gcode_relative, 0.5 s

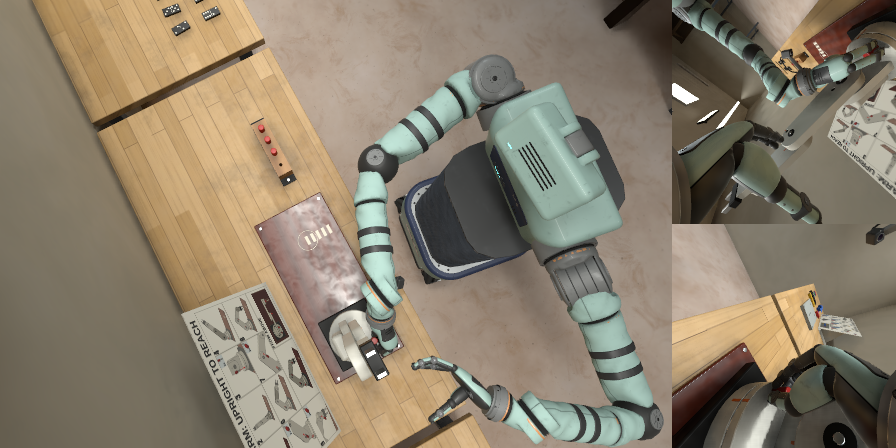R 533 230 889, 34 5 -94, -15 99 0, 6, tips 13 30 104, 18 45 104, 3 51 106. L 493 324 1125, 100 -5 0, 5 100 -1, 81, tips 13 11 103, 18 -89 104, 3 -89 105. Base. Camera 591 94 2055, -5 -14 -99, -94 34 0

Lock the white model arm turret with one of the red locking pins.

T1 G91 G1 X1.3 Y0.7 Z-4.0 A0.0 B0.0 C0.0 S0.0
T1 M100 (thumb) 0.0 5.3 -2.9
T1 M100 (index) 0.0 -3.2 -1.7
T1 M100 (middle) 0.1 -1.2 -1.0
T2 G91 G1 X-0.3 Y-0.1 Z0.2
